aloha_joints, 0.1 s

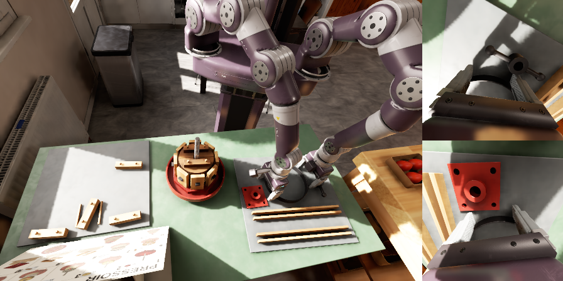R joints -50 67 39 44 0 29 -71, 352 159 27, 0 0 -100, -86 -51 0, 84. L joints 34 53 47 96 0 -16 -93, 257 324 27, 0 0 -100, 86 52 -1, 84. Torso joints 885. Base. Camera 744 -41 760, -60 -6 -80, -22 97 9
[0.599, 0.928, 0.814, 1.677, -0.003, -0.275, -1.625, 0.89, -0.873, 1.177, 0.682, 0.770, -0.001, 0.513, -1.237, 0.89, 0.885, 0.000, 0.000, 0.000]

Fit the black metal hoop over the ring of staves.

[0.589, 0.936, 0.817, 1.671, 0.005, -0.283, -1.624, 0.83, -0.877, 1.185, 0.681, 0.765, -0.008, 0.508, -1.226, 0.79, 0.885, 0.000, 0.000, 0.000]
